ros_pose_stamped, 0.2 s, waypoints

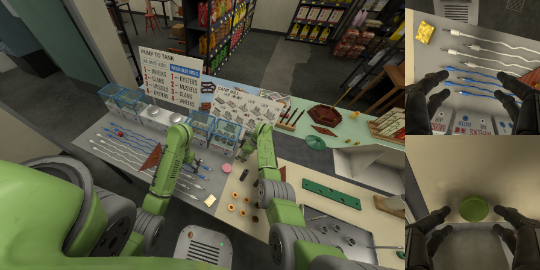R 604 -111 875, 4 21 -98, -98 20 0, 72, tips 19 -44 147, 18 44 147, -18 44 146, -18 -44 146. L 387 170 999, 0 0 -100, 0 100 0, 80, tips 18 48 146, 18 -48 146, -18 -48 147, -18 48 147. Base. Camera 106 18 1656, 59 15 -79, 24 -97 0
right_pose: {position: {x: 0.6041, y: -0.1108, z: 0.8749}, orientation: {x: -0.631, y: 0.769, z: 0.068, w: 0.082}}
right_gripper: {position: 0.0721}
right_thumb: {thumb_x: 0.0188, thumb_y: -0.0442, thumb_z: 0.1468}
right_index: {index_x: 0.0184, index_y: 0.0439, index_z: 0.1470}
right_middle: {middle_x: -0.0184, middle_y: 0.0441, middle_z: 0.1463}
right_ring: {ring_x: -0.0184, ring_y: -0.0436, ring_z: 0.1461}
left_pose: {position: {x: 0.3874, y: 0.1700, z: 0.9995}, orientation: {x: 0.001, y: -1.000, z: 0.001, w: 0.001}}
left_gripper: {position: 0.0800}
left_thumb: {thumb_x: 0.0182, thumb_y: 0.0482, thumb_z: 0.1465}
left_index: {index_x: 0.0184, index_y: -0.0478, index_z: 0.1464}
left_middle: {middle_x: -0.0184, middle_y: -0.0479, middle_z: 0.1468}
left_ring: {ring_x: -0.0184, ring_y: 0.0480, ring_z: 0.1468}
base: {forward: 0.0000, left: 0.0000, turn_left: 0.000}

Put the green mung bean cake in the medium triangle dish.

right_pose: {position: {x: 0.6043, y: -0.1110, z: 0.8690}, orientation: {x: -0.630, y: 0.769, z: 0.067, w: 0.083}}
right_thumb: {thumb_x: 0.0188, thumb_y: -0.0447, thumb_z: 0.1468}
right_index: {index_x: 0.0184, index_y: 0.0442, index_z: 0.1470}
right_middle: {middle_x: -0.0184, middle_y: 0.0443, middle_z: 0.1463}
right_ring: {ring_x: -0.0184, ring_y: -0.0439, ring_z: 0.1461}
left_gripper: {position: 0.0802}
left_thumb: {thumb_x: 0.0182, thumb_y: 0.0477, thumb_z: 0.1465}
left_index: {index_x: 0.0184, index_y: -0.0477, index_z: 0.1464}
left_middle: {middle_x: -0.0184, middle_y: -0.0476, middle_z: 0.1468}
left_ring: {ring_x: -0.0184, ring_y: 0.0479, ring_z: 0.1468}
base: {forward: 0.0000, left: 0.0001, turn_left: 0.000}
